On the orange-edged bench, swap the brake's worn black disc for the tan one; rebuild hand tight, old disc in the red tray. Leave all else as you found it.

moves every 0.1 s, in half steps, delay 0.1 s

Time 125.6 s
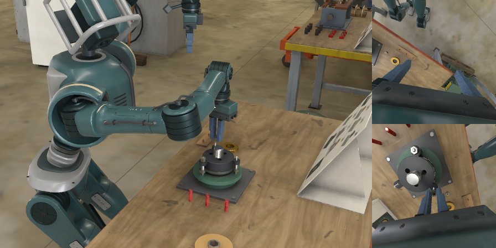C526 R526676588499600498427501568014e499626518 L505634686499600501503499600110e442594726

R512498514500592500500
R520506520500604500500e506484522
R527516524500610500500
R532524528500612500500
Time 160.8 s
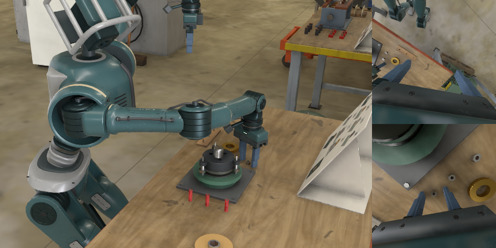C526 R553704599499600498441501581045e507638541 L505634686499600501503499600110e442594726

R496452498500512500500
R485428486500528500500
R473414473500544500500
R460414458500552500500
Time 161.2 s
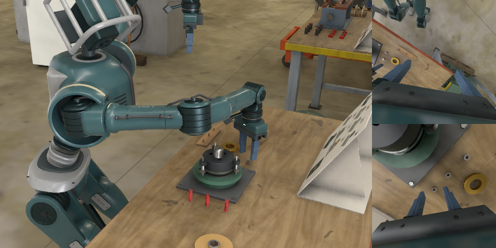C526 R551692597499600498454501589045e506630536 L505634686499600501503499600110e442594726

R447424446501554502500
R434436438501556502500
R426448434498558501500e457462418
R429464435498560501500e454468423
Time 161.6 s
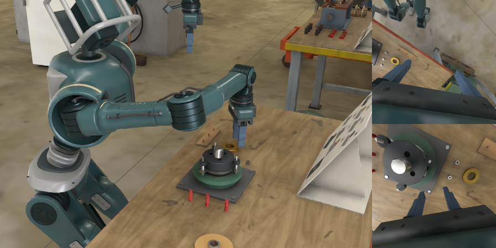C526 R539676585499600499495501600045e498621519 L505634686499600501503499600110e442594726

R439482439500562503500e456482432
R457508458500554503500e469496453
R478528474500542503500e485506474
R492532488498524501500
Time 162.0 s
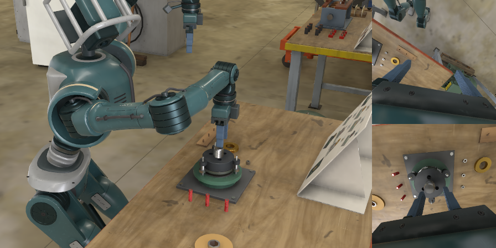C526 R527675574498600500536501593045e491619508 L505634686499600501503499600110e442594726

R499530496
R498526501
R498520501
R500512500
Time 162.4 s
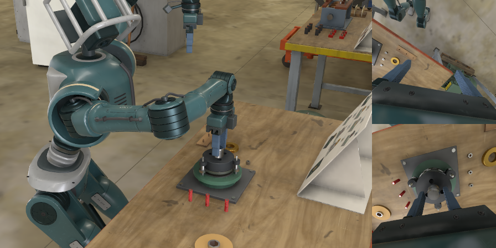C526 R527681574498600499542502591045e492621507 L505634686499600501503499600110e442594726

R500504500
hold
hold
R500500500500500500460
